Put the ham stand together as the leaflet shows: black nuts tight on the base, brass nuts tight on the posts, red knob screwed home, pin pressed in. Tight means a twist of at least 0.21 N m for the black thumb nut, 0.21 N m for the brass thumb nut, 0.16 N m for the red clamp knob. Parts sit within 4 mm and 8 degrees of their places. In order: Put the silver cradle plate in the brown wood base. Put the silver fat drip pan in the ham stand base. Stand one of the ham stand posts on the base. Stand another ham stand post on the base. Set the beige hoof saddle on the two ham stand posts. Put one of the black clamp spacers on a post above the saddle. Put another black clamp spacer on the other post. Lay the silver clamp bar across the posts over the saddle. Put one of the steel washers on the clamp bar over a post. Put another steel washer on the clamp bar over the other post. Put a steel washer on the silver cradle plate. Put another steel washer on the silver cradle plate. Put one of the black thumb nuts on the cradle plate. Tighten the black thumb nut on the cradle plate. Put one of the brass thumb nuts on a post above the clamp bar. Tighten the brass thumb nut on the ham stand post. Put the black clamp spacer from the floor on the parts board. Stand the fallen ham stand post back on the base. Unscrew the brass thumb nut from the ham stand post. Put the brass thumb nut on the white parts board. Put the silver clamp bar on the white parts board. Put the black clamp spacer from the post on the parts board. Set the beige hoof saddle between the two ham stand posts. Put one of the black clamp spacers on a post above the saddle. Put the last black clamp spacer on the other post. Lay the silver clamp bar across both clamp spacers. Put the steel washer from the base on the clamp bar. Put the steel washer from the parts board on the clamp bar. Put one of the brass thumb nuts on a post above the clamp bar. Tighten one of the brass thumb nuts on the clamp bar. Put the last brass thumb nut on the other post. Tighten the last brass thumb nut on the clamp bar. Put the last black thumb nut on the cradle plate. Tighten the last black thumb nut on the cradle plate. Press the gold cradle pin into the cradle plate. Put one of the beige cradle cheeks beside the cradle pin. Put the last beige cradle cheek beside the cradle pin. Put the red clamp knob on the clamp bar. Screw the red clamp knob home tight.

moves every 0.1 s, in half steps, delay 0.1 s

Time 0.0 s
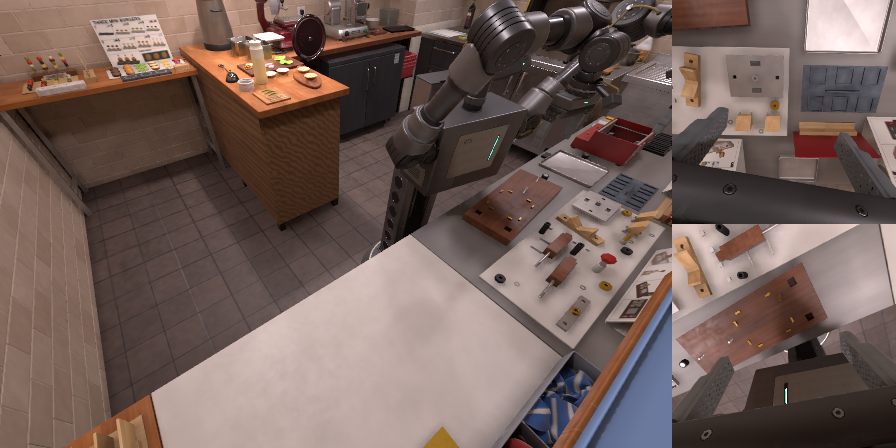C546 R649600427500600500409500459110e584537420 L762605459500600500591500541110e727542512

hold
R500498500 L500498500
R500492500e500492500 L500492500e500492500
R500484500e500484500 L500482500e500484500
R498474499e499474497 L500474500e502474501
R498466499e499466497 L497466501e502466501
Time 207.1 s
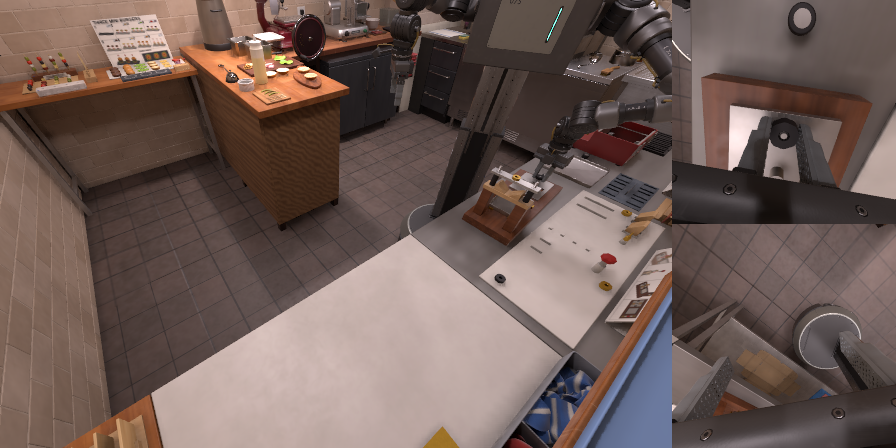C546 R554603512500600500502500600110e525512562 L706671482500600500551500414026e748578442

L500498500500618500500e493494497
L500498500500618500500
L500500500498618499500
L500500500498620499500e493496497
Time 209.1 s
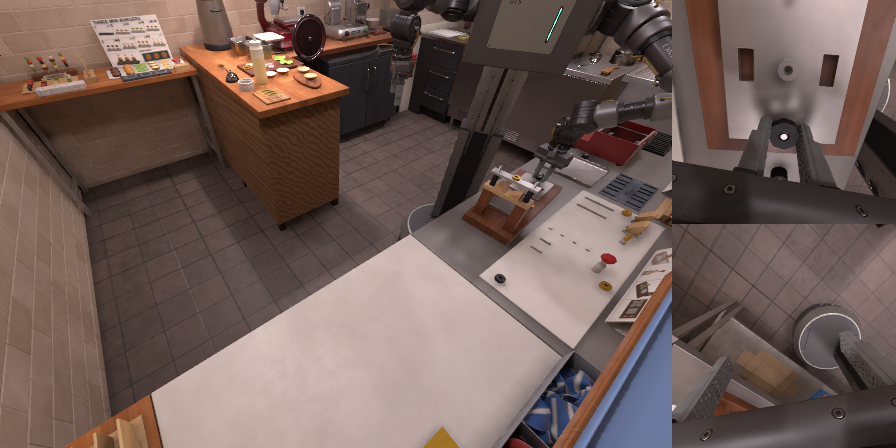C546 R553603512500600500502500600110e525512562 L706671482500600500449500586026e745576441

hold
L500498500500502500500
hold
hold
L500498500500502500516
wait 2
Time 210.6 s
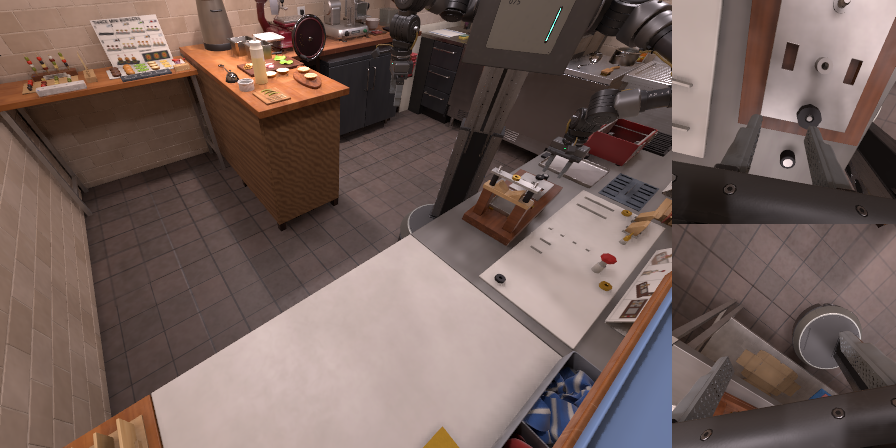C546 R553604512500600500502500600110e525512562 L714661476500600499432500573047e753566439

L601510433500426500497
L597510434500426500500
L594512435500428500500e604464558
L596512436500426500500
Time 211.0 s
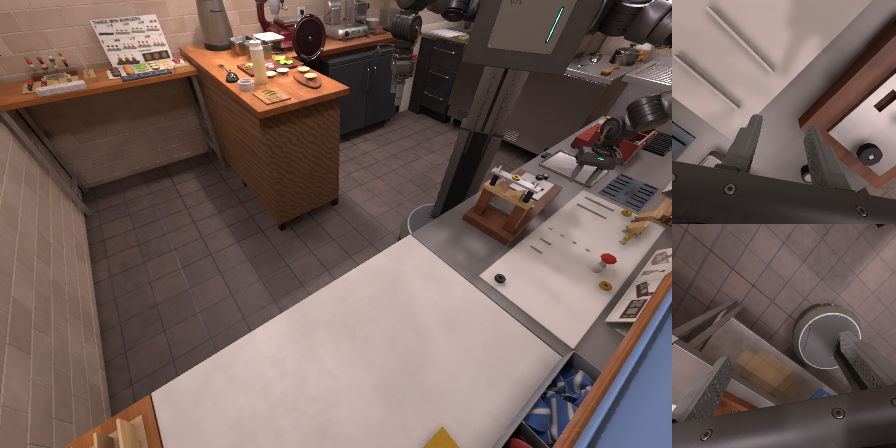C546 R554603512500600500501500600110e525512562 L733663464500600500405500532044e781559450

L597514432500426500500
L597514432500426500500
L599516433500426500500
L596518436500428500500
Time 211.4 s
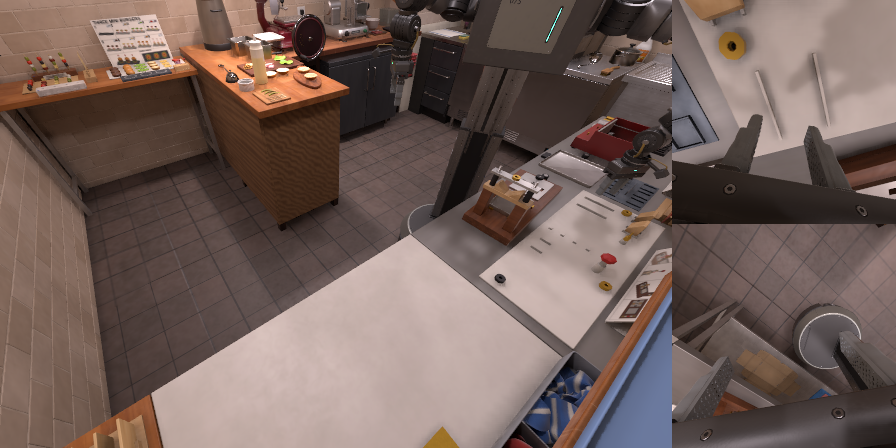C546 R554603512500600500502500600110e525512562 L752665451500600500402500482044e795554460

L588520439500432500500
L572526452498444499500
L543532470498466499500
L521528487
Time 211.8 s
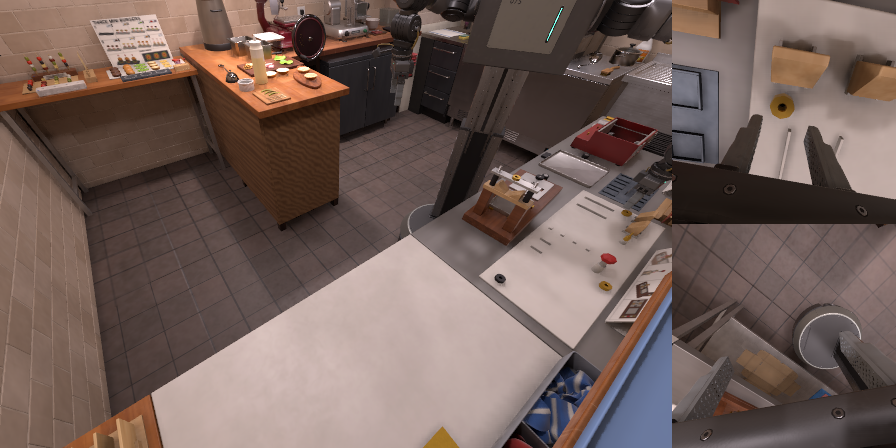C546 R554603512500600500502500600110e525512562 L768670440499600500418499443044e800554465

L504514495500496500500
L500504500
hold
hold
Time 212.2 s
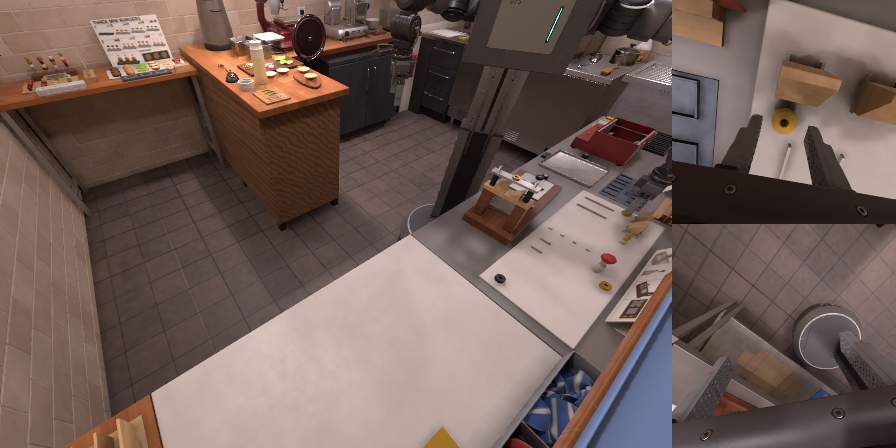C546 R554603512500600500502500600110e525512562 L769673439499600500420499440044e800555465

hold
hold
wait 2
L497514501
L497528501501500498500
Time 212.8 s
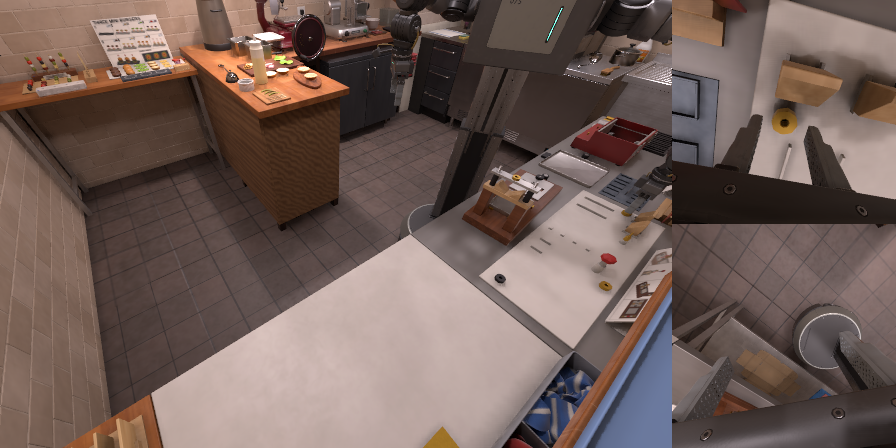C546 R554603512500600500502500600110e525512562 L769673439500600500420499441044e800555465

L498536499
L500530500e484512487
L500518500
hold
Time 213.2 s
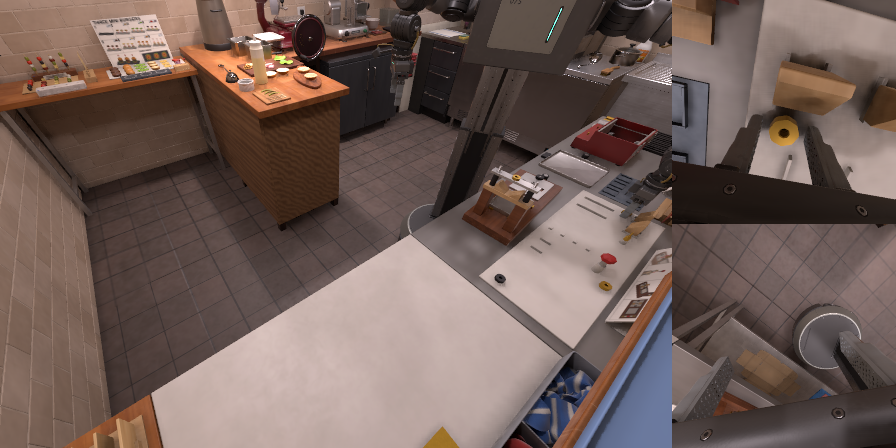C546 R554603512500600500502500600110e525512562 L769679439500600500420500441044e796559462

hold
L500500500498500499460
L500500500500500500460
L500500500500500500460
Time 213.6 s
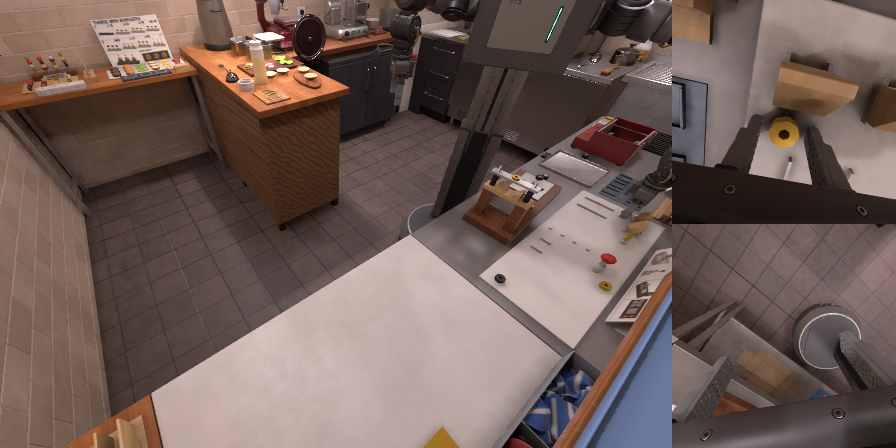C546 R554603513500600500502500600110e525512562 L769679439500600500420500441044e796559462

L500500500500500500470
hold
L500500500
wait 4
L498482499
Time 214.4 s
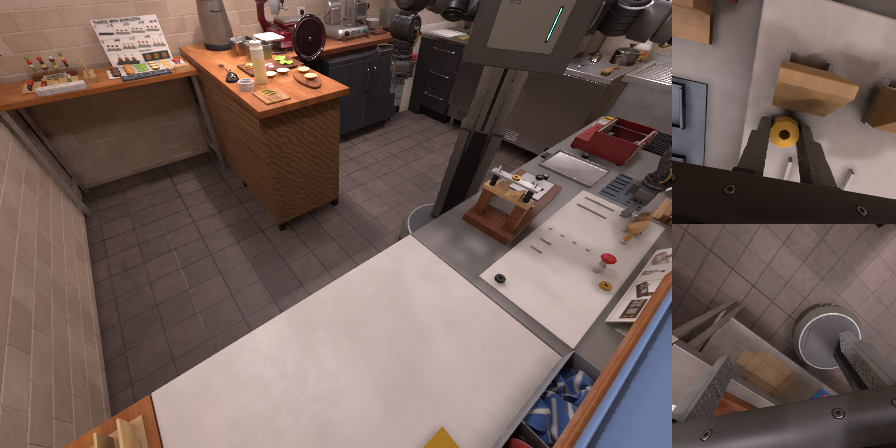C546 R554603512500600500502500600110e525512562 L769680439501600500420500441027e796559462

L489462500500494500500
L458444498500482500500
L423438498502468501500
L391436496503460499500
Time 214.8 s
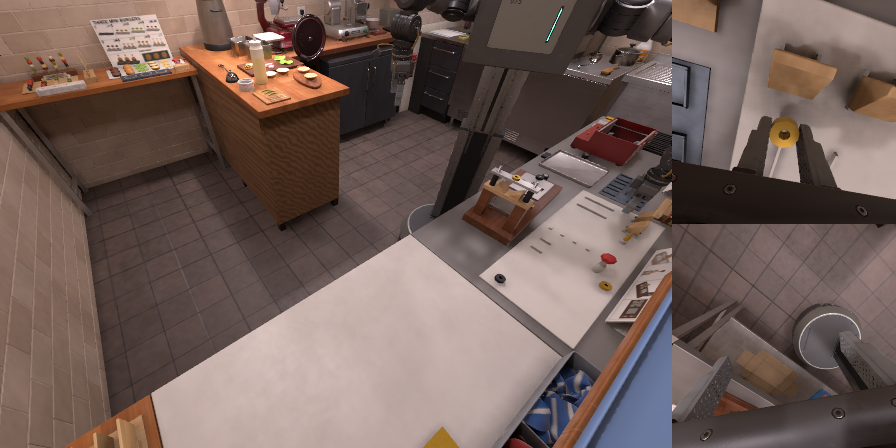C546 R554603512500600500502500600110e525512561 L764672439500600500424500435027e797556463

L374436496503458499500
L368438495503460499500e433492442
L365438496504460502500e420486437
L365438496504458502500
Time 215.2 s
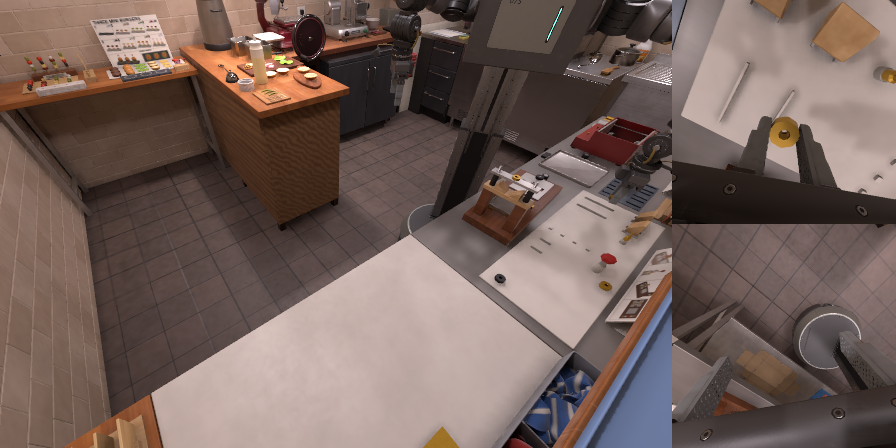C546 R553603512500600500502500600110e525512561 L740660438500600501445501416027e789555455

L368440495502460501500
L365440496502460501500
L363442496502460501500
L363442496502460501500
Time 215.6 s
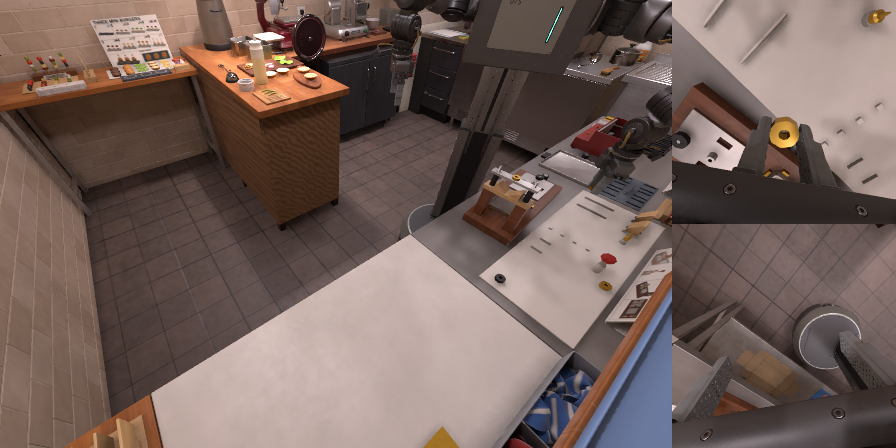C546 R554603512500600500502500600110e525512562 L714648437499600502470502405027e771552443

L363442496502460501500e380462459
L364442494502460501500e373450467
Re500498500 L363440496502460501500e372442475
Re500502500 L362440495501460503500e372444486
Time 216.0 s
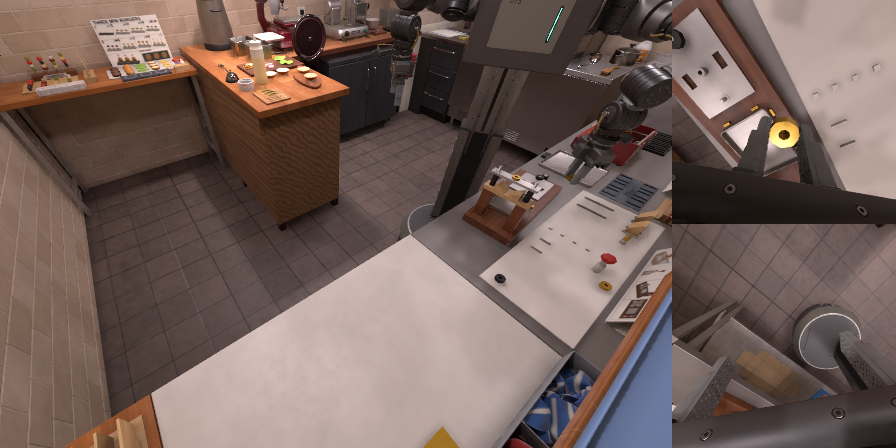C546 R554603512500600500502500600110e525512561 L688637435498600503496503400027e748546435

L365446496501460503500e376446497
L364440494501460503500e371444508
L364446494499460502500e375456515
L362454493498458499500e368460526
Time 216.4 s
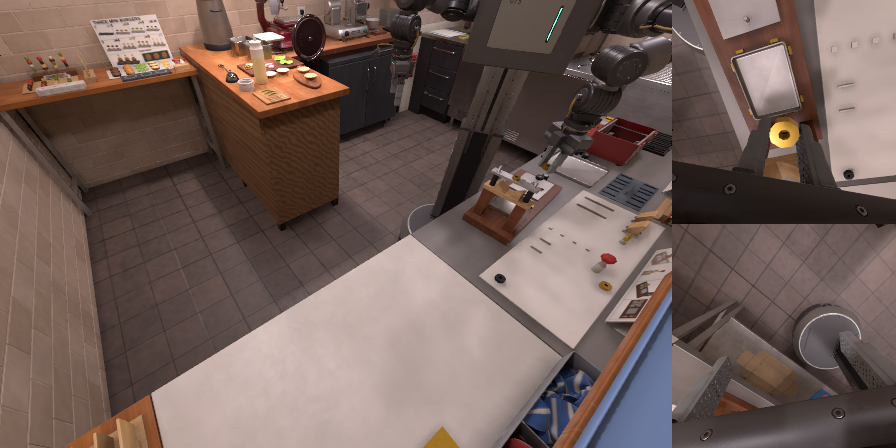C546 R554603512500600500502500600110e525512562 L661625434496600503523504403027e723535433

L362464493498456499500e364468537
L369478492499458497500
L386496494498462495500
L417508496498468495500
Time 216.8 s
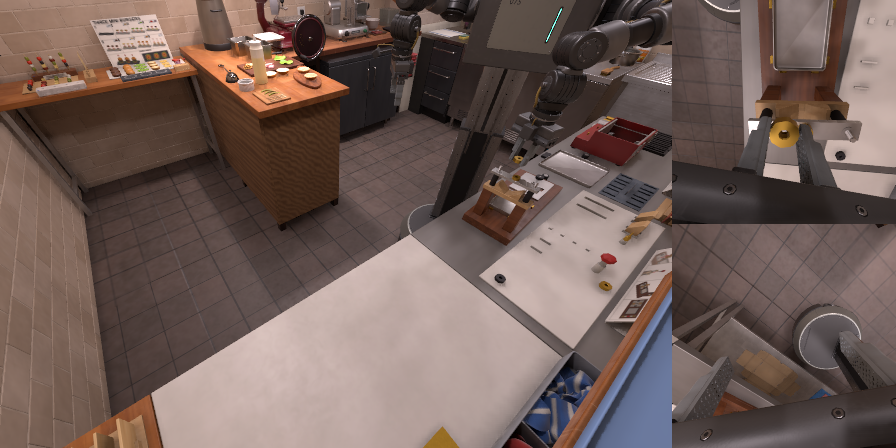C546 R553603513500600500502500600110e525512562 L635619433497600502549503413027e697529440

L448512496497476497500
L478510495499486497500
hold
hold
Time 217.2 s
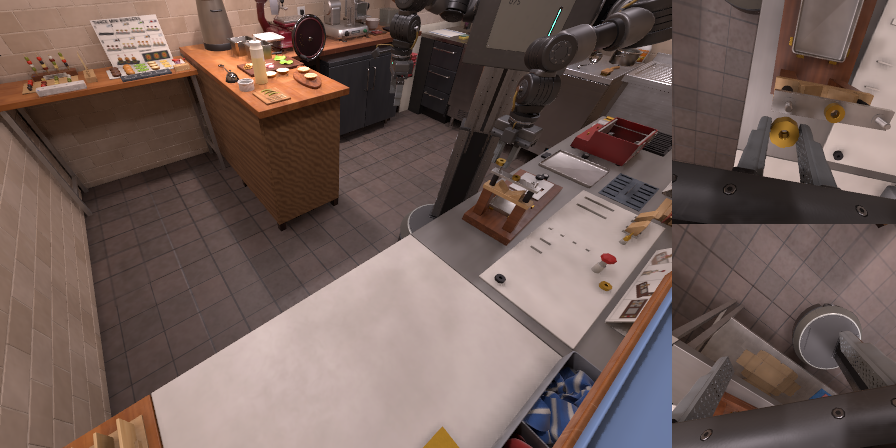C546 R553603512500600500502500600110e525512562 L625621432500600500562500421027e682533447

hold
hold
L510504508
L518508514
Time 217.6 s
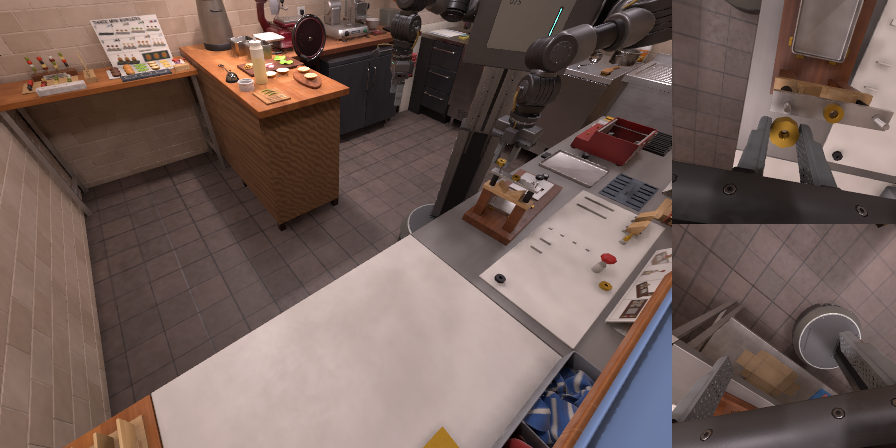C546 R553603512500600500502500600110e525512562 L625621432500600500561501421027e682533447

L520510515
L515510511
L508506506
hold
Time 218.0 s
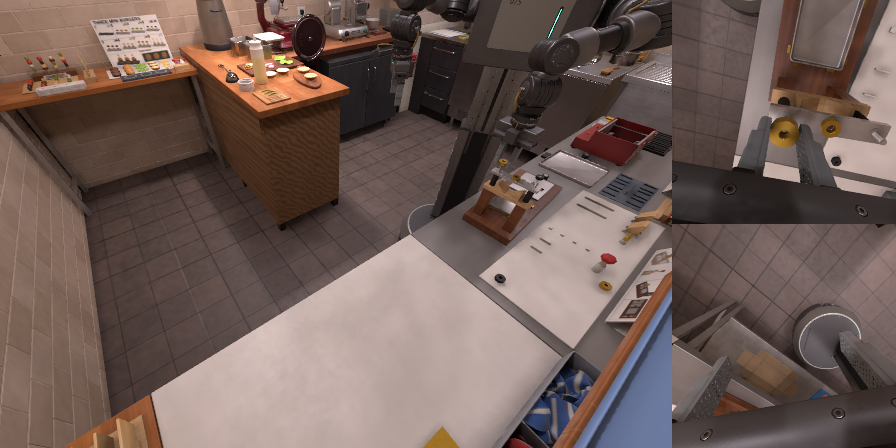C546 R554603512500600500502500600110e525512562 L629623435500600500562500421027e685534445

hold
hold
hold
L500500500
L500504500501500498500
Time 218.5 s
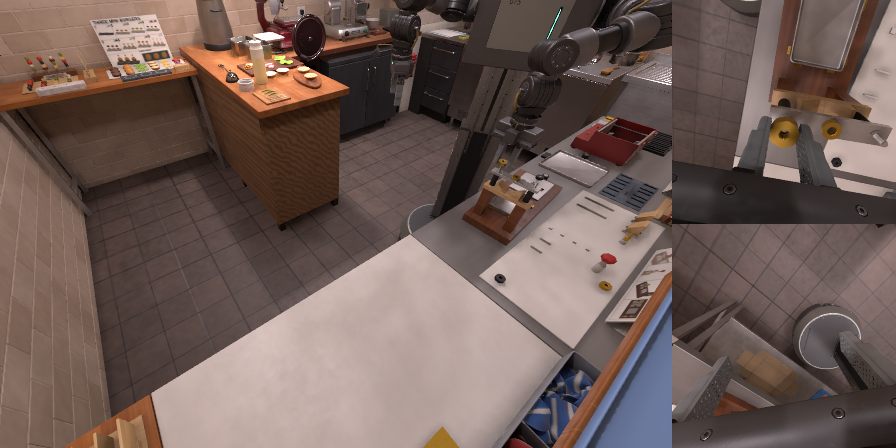C546 R553603512500600500502500600110e525512562 L628623435500600500561500421027e685534444

L500506500
L500508500
L501508498
L500512500
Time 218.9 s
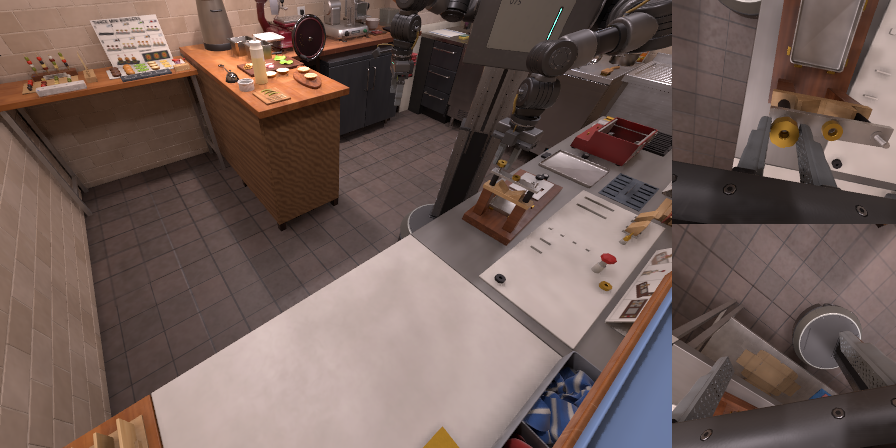C546 R553603512500600500502500600110e525512562 L628624435501600501561500421027e684535445

L500512500
L500510500
L500508500
L500508500
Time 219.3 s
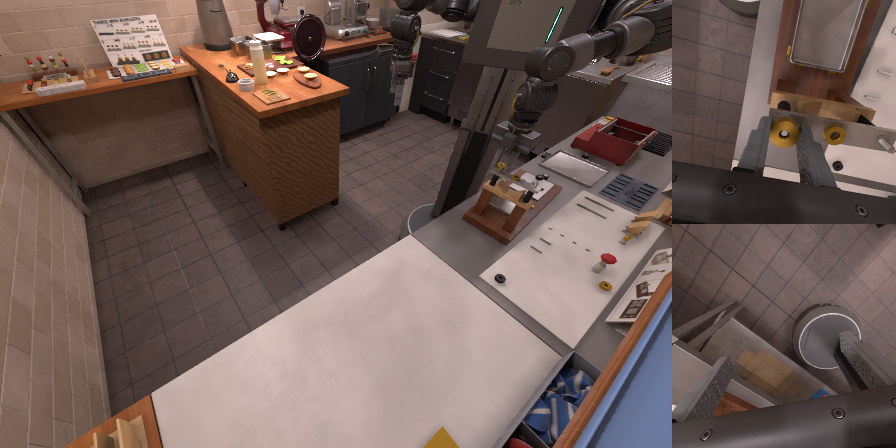C546 R554603512500600500502500600110e525512562 L628627435501600501561500421027e684536445

hold
L500500500
L502500501
hold
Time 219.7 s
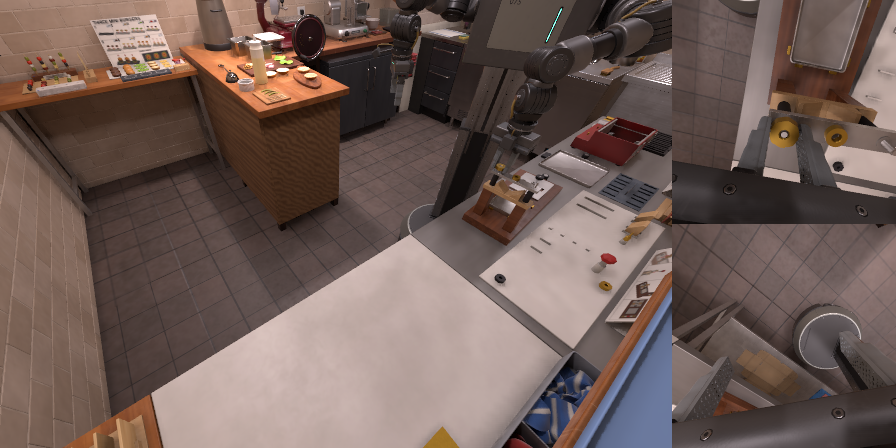C546 R554603513500600500502500600110e525512562 L628627435501600501561500421027e684537445

hold
hold
hold
L500500500500546500500
L500500500500592500500
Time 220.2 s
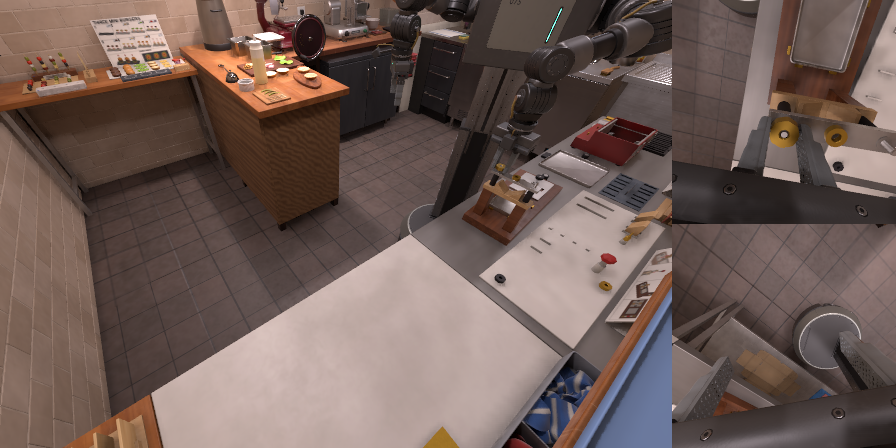C546 R553603512500600500502500600110e525512562 L628627435500600501560500420027e684537445

L501500503498622499500
L501500503498624499500e490468509
L500500500498622499500
L500500500498624499500
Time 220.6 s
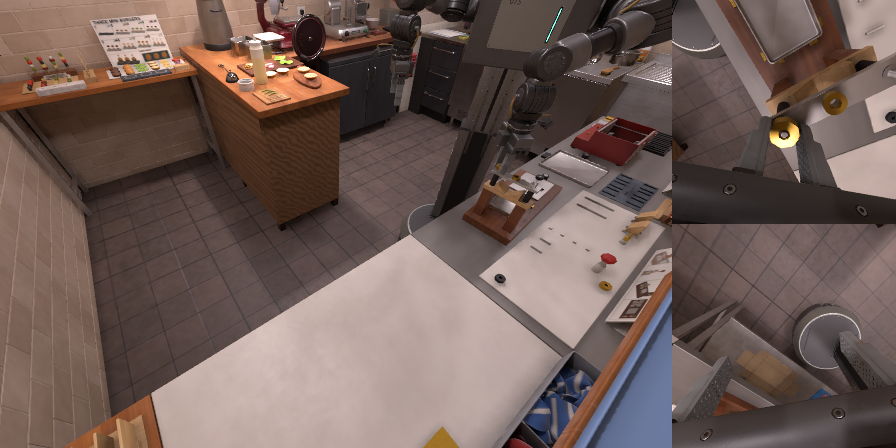C546 R553603512500600500502500600110e525512562 L628627435501600500486500401027e683532446

L500500500498624499500
L502500501498624499500
L500500500498622499500e498486504
L502500501498626499500e505496498
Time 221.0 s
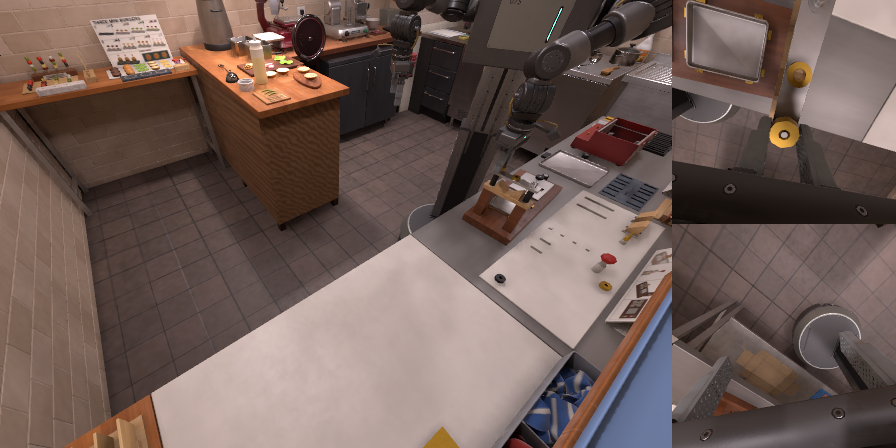C546 R554603512500600500502500600110e525512562 L628628435501600499418500443027e681527448

L501500498500626500500
L503500499500624500500e506500496
L500500500500622500500e509502495
L502500501500624500500
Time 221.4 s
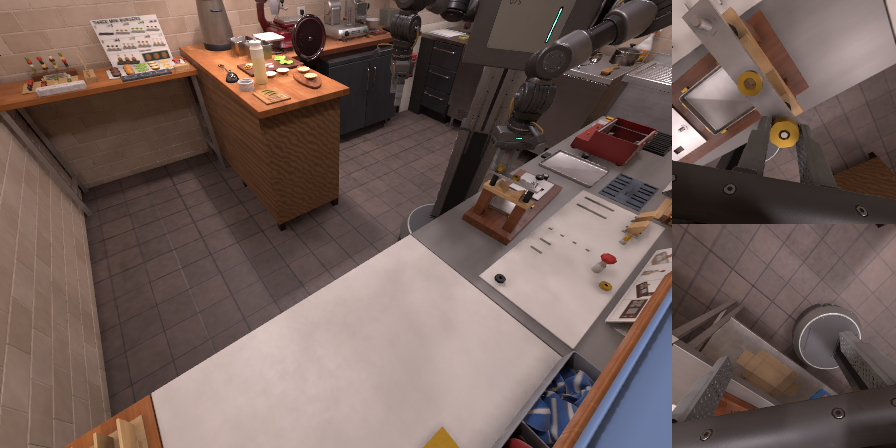C546 R553603512500600500502500600110e525512562 L629628435500600498403500523027e681526448

L501500498500624500500e503498499
L500500500500626500500e506502496
L500500500500626500500e506504496
L500500500500624500500e503500499
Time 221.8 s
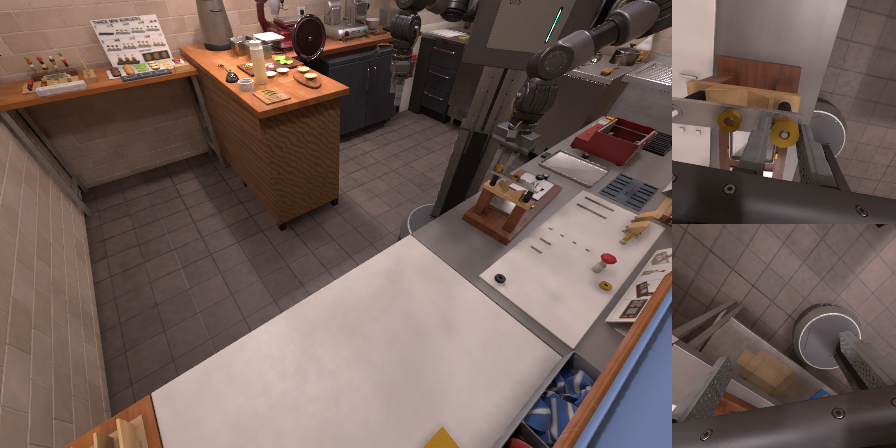C546 R553603512500600500502500600110e525512562 L629628435499600499452500588027e682526447

L500500500500622500500e503500499
L500500500500624500500e503504497
L500500500500626500500e500500500
L501500498500624500500e497502501
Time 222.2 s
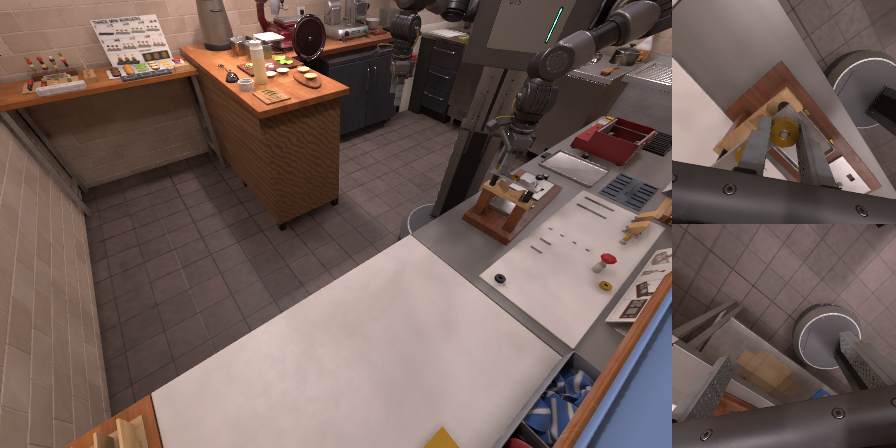C546 R553603512500600500502500600110e525512562 L629628435498600500532501595027e683526447

L500500500500624500500e497502501
L500500500500618500500
L500500500500578500500
L500500500500536500500
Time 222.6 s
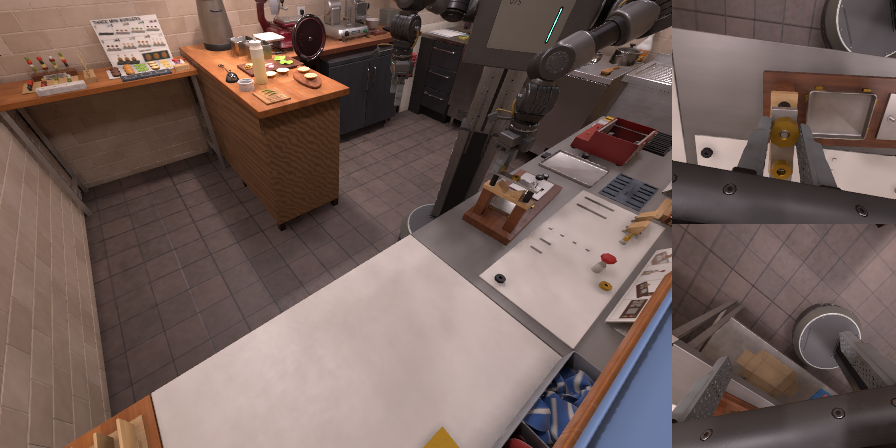C546 R554603512500600500502500600110e525512562 L629628435499600501590501543027e682526447

hold
hold
hold
L500500500500500500514
L500500500500500500510
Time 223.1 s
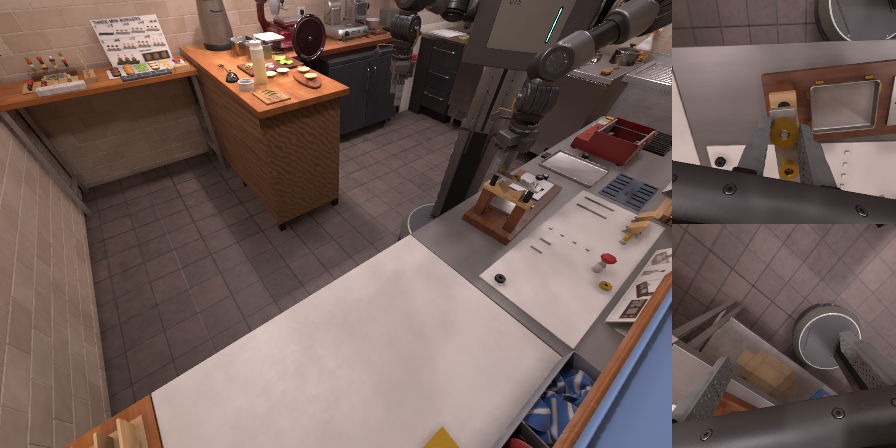C546 R553603512500600500502500600110e525512562 L629628434499600501593501536027e682525448

hold
hold
L502500501500474500500
L502500501500428500500
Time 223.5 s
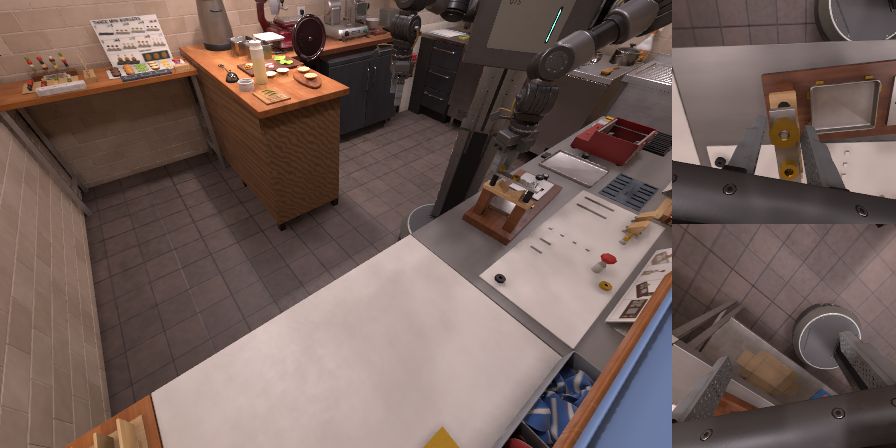C546 R553603512500600500502500600110e525512562 L629628435499600501593501536037e681525448

L502500501500388500500
L500500500500372500500
L502500501500370500500
L499500502500370500500
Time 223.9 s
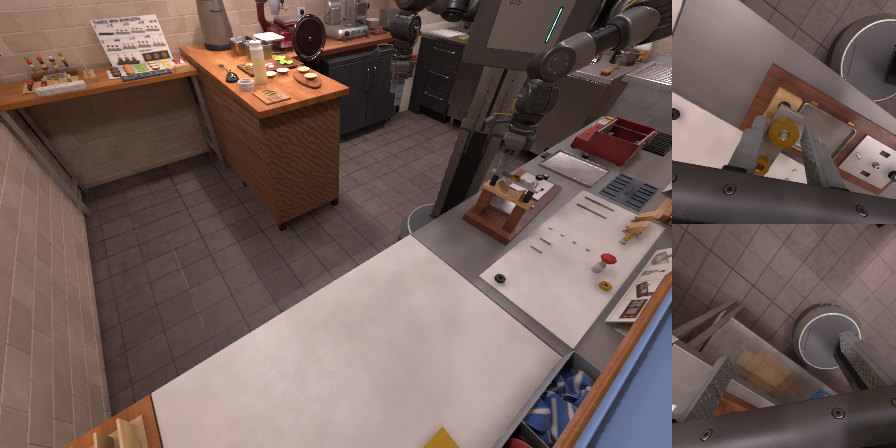C546 R554603512500600500502500600110e525512562 L629628435498600500545500589037e684530446

L499500502500370500500
L500500500500372500500
L500500500500370500500e500516500
L502500501501370498500e495502502
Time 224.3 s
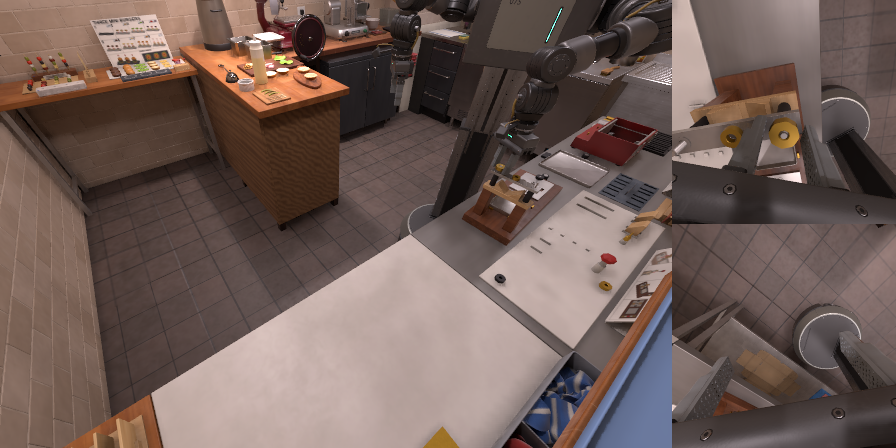C546 R553603512500600500502500600110e525512562 L629628435499600499461500592037e686536444

L499500502500370500500e494494504
L499498502500370500500e497498501
L499500502500370500500e497498501
L500498500502368501500e497494501
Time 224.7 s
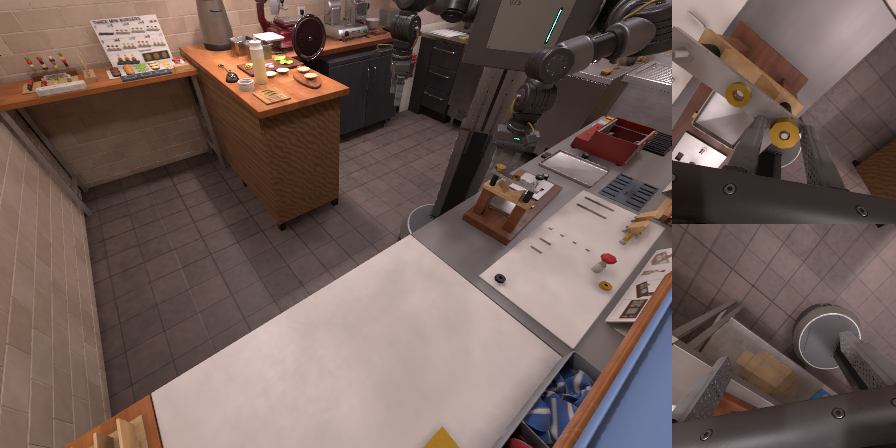C546 R553603513500600500502500600110e525513562 L629628435500600499404500529037e685536444

L501500498502368501500
L501500498500370500500e497500501
L500502500500370500500e497500501
L499500502500370500500e497496501
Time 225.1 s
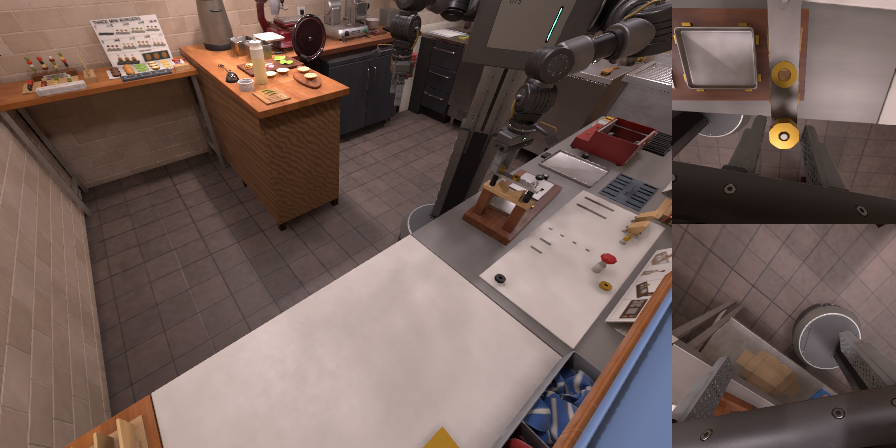C546 R554603512500600500502500600110e525512562 L629628435500600499417500445037e685537444

L500498500500370500500e501500498
L500500500500370500500e501500498
L500500500502372501500e503504497
L500500500502370501500e503500497
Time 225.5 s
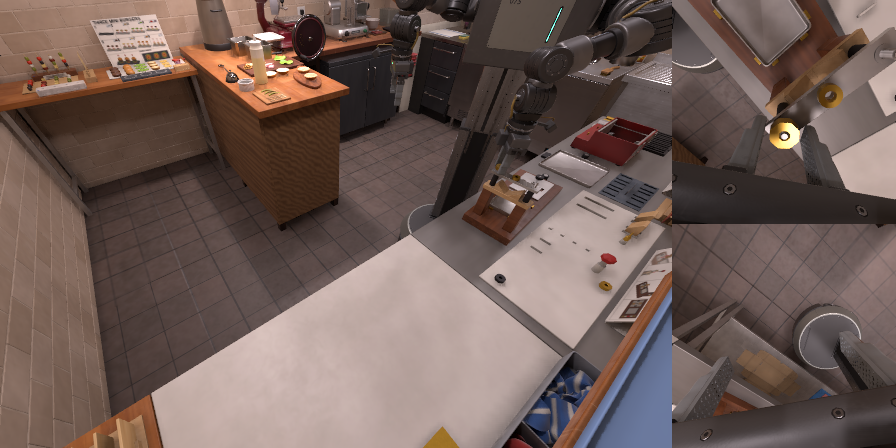C546 R553603513500600500502500600110e525512562 L628628435500600499488499401037e684536445

L503498499500368500500e503498497
L502498501500370500500e503500497
L499500502500396500463
L500502500500442500500
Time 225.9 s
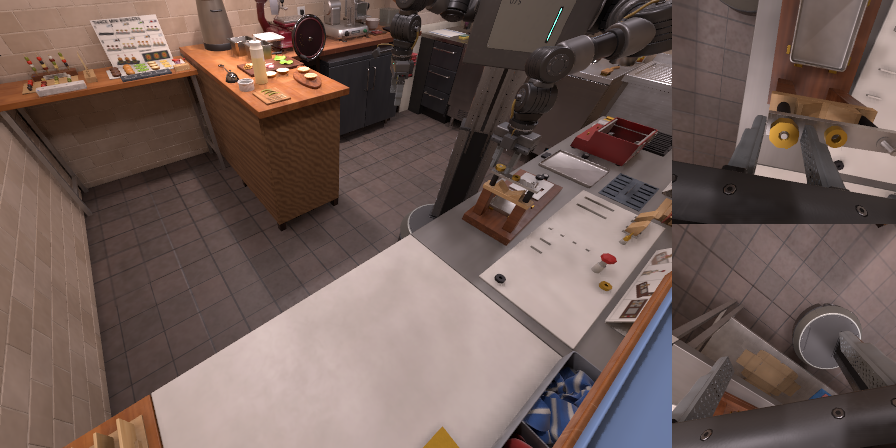C546 R553603512500600500502500600110e525512562 L628627435500600500568500427037e685536445

hold
hold
L500500500500526500500
L500500500500570500500
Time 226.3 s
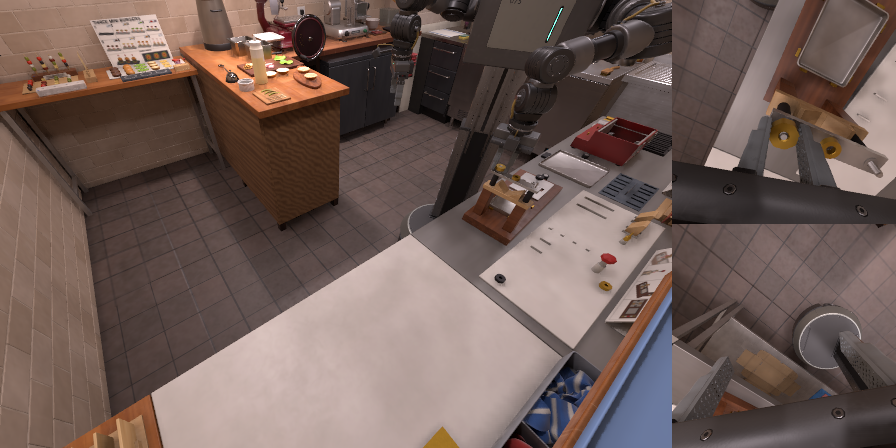C546 R554603512500600500502500600110e525512562 L629628435500600500579500438026e685538444

L500500500500608500500e493470506
L500500500500622500500
L500500500500624500500
L500500500500626500500
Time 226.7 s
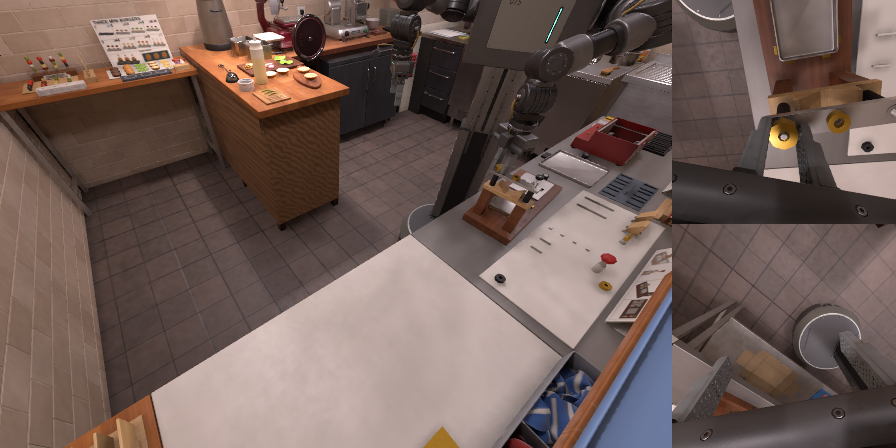C546 R554603513500600500502500600110e525512562 L629628435500600500521500402026e684533445

L500500500500626500500e489468511
L500500500500624500500
L500500500500624500500e495480507
L500500500498624499500e499494502
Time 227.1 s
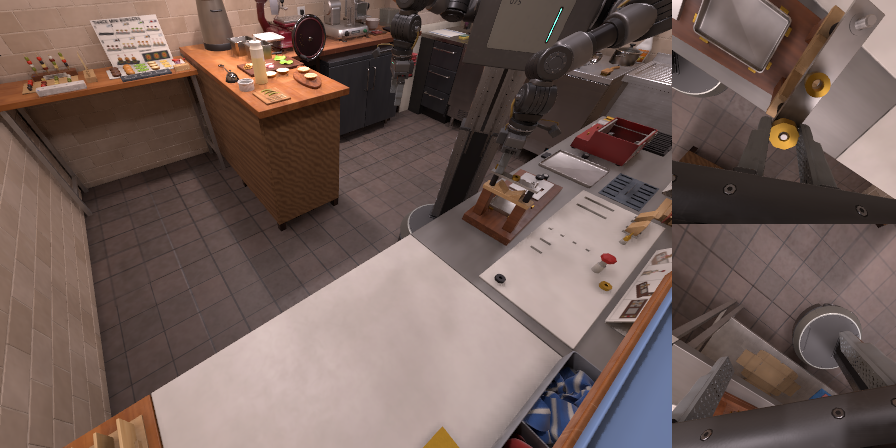C546 R554603512500600500502500600110e525512562 L629628435500600500441500419026e682528447

L500500500500624500500e500500500
L500500500500626500500e499494502
L500500500500626500500e500500500
L501500503499624502500e501504498
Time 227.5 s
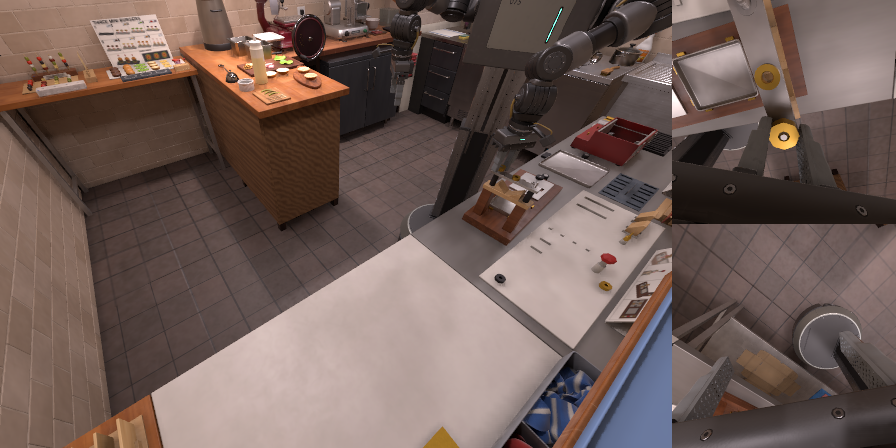C546 R554603512500600500502500600110e525512562 L628628435500600500400500490026e681527448

L500500500500624500500e503500499
L500500500500626500500e500500500
L500500500500624500500e500500500
L502500501500624500500e503498499
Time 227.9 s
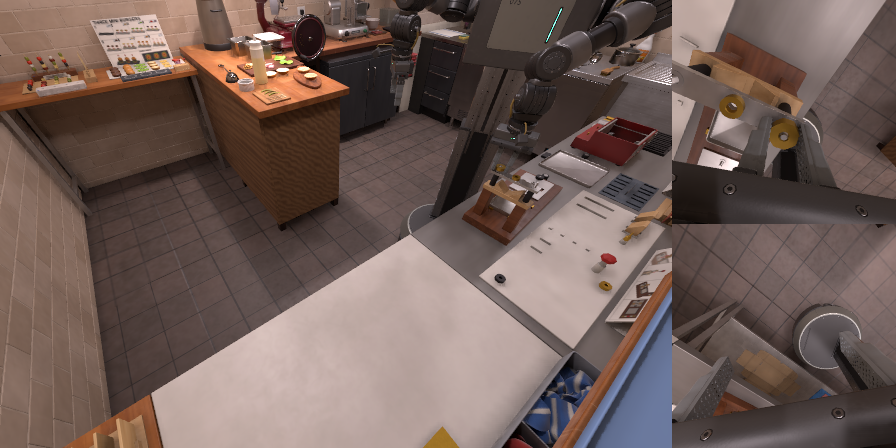C546 R553603512500600500502500600110e525512562 L628628435500600500426500567026e681527448

L502500501500624500500e503500499
L500500500500626500500e500500500
L500500500500626500500e503498499
L500500500500626500500e501504498
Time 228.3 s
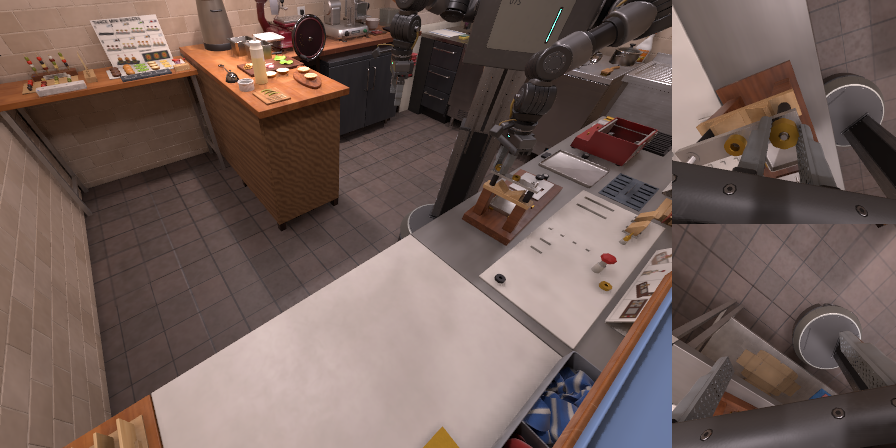C546 R553603512500600500502500600110e525512562 L628628435500600500500500600026e682527448

L502500501500624500500e503504497
L500500500500624500500e500500500
L500500500500626500500e499496502
L500500500500624500500
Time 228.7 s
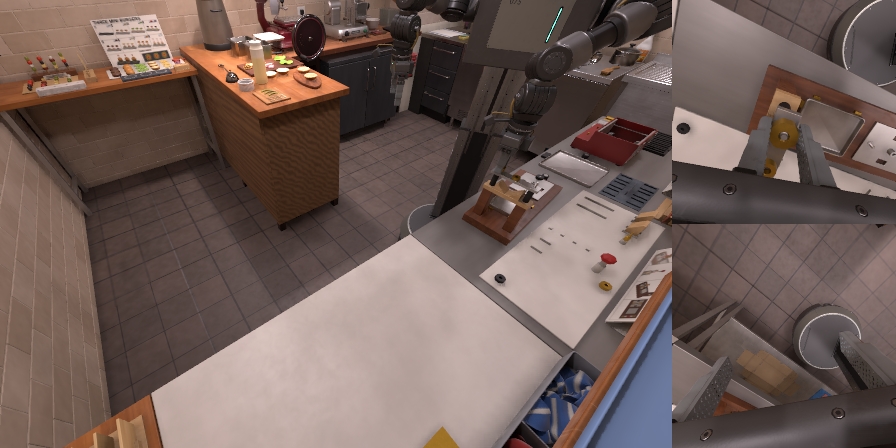C546 R553603512500600500502500600110e525512562 L628628435500600500574500567026e682527447

L500500500500600500500
L500500500500556500500
hold
hold
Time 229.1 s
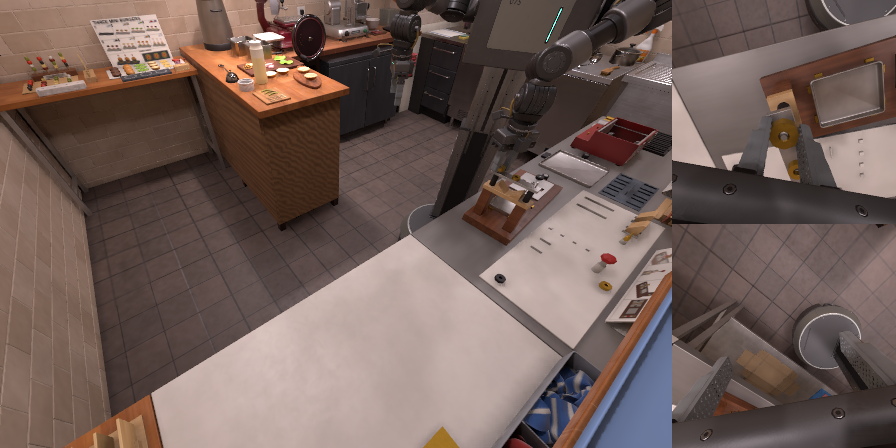C546 R553603513500600500502500600110e525512562 L628628435500600500598500517026e680525449

hold
L502500501500500500515
L502500501500500500510
hold
hold
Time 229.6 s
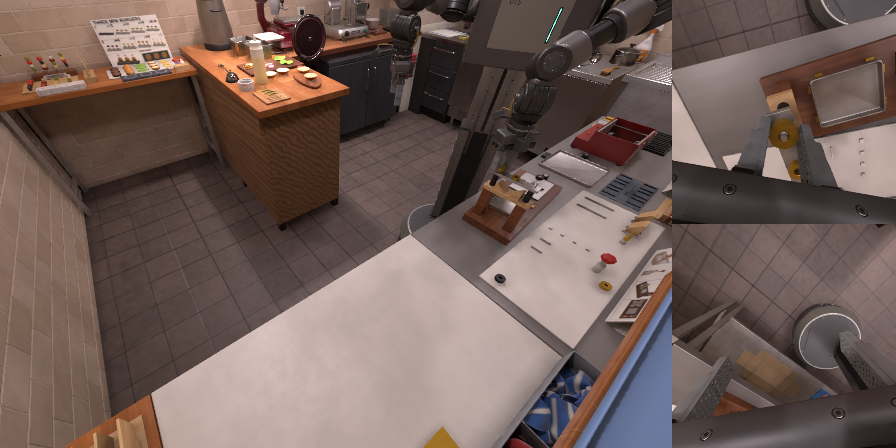C546 R553603512500600500502500600110e525512562 L629628435500600500599500517034e680525449

L500500500500474500500
L500500500500430500500
L500500500500394500500
L501500498500378500500
